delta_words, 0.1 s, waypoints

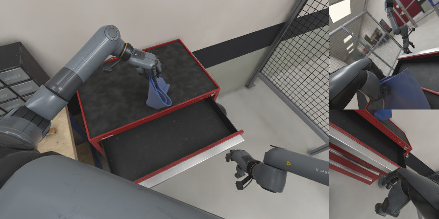R 298 762 188, 4 100 -8, -19 9 98, 51, tips 17 13 123, 27 81 125, 6 81 125, -16 82 121. L -43 526 488, 30 95 8, -94 28 20, 4, tips 18 -29 124, 24 -50 125, 6 -49 125, -13 -48 121. Camera 1663, 0 84 53, 100 0 0

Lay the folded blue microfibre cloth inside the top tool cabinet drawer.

R up 1 close 1t500500500i500500500m500501500r500500500 L left 31 up 3 near 6 ccw 1 tipleft 2 close 4t501476492i499514494m500508496r500500500
